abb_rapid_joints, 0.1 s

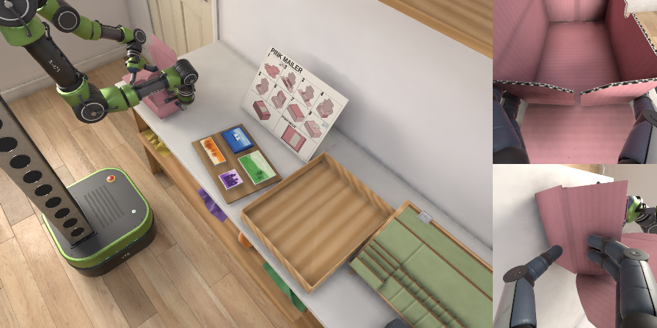R joints 6 5 88 8 -94 -96, 491 -144 100, -1 74 -67, -2 67 74, 34, tips 0 -26 146, 12 25 146, -12 24 146. L joints 4 24 35 37 -106 -37, 484 70 23, 7 -84 -54, -99 2 -15, 126, tips 0 89 137, 12 -88 137, -12 -78 144. Torso joints 731. Base. Camera 9 -1153 1089, 40 45 -80, 77 -63 4
T_ROB_R: MoveAbsJ [5.8,4.8,88.2,7.9,-93.6,-96.5], vmax, fine, tool0;
T_ROB_R: g_MoveTo 33.8;
T_ROB_R: Set_thumb [0.0,-26.2,145.7];
T_ROB_R: Set_index [11.5,24.9,146.1];
T_ROB_R: Set_middle [-11.5,24.4,146.2];
T_ROB_L: MoveAbsJ [4.5,23.8,34.8,37.5,-105.7,-37.5], vmax, fine, tool0;
T_ROB_L: g_MoveTo 126.1;
T_ROB_L: Set_thumb [0.0,88.7,137.2];
T_ROB_L: Set_index [11.5,-87.6,137.4];
T_ROB_L: Set_middle [-11.5,-77.6,143.9];
Set_torso [731.3];
Set_base [0.0,0.0,0.0];

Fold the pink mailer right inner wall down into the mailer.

T_ROB_R: MoveAbsJ [3.7,4.7,87.6,7.5,-93.0,-94.5], vmax, fine, tool0;
T_ROB_R: g_MoveTo 35.6;
T_ROB_R: Set_index [11.5,26.4,146.8];
T_ROB_R: Set_middle [-11.5,26.7,147.2];
T_ROB_L: MoveAbsJ [4.4,23.6,35.1,37.5,-105.5,-37.5], vmax, fine, tool0;
T_ROB_L: Set_thumb [0.0,82.4,140.7];
T_ROB_L: Set_index [11.5,-85.1,138.9];
T_ROB_L: Set_middle [-11.5,-71.0,146.7];
Set_base [-0.2,0.0,0.0];
